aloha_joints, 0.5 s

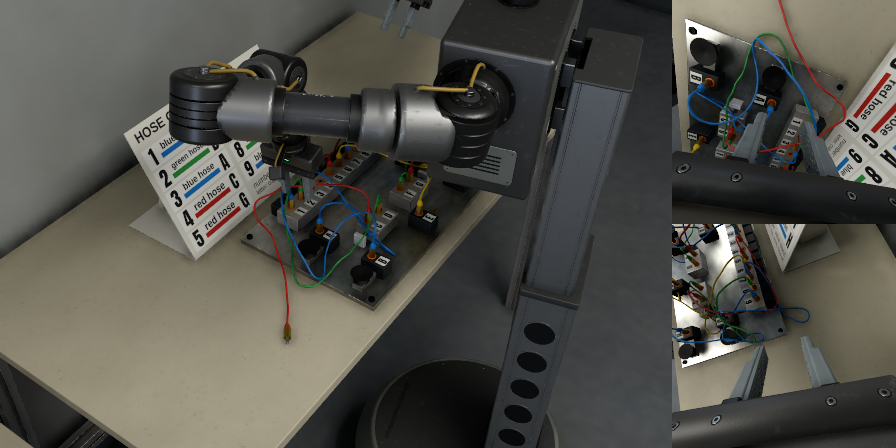R joints 105 92 -109 116 -60 22 -130, 384 -441 244, 20 54 -82, 94 -35 0, 40. L joints 97 26 -110 128 -63 -5 92, 393 132 187, -3 -16 -99, 99 -13 -1, 40. Torso joints 873. Base. Camera -115 1291 1232, 26 -70 -67, -93 -36 1
[1.693, 0.449, -1.924, 2.231, -1.104, -0.094, 1.607, 0.37, 1.826, 1.599, -1.911, 2.033, -1.046, 0.381, -2.275, 0.37, 0.873, 0.000, 0.000, 0.000]

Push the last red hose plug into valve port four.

[1.741, 0.500, -2.179, 2.269, -1.255, -0.133, 1.950, 0.37, 1.826, 1.598, -1.910, 2.030, -1.048, 0.383, -2.276, 0.37, 0.872, 0.000, 0.000, 0.000]
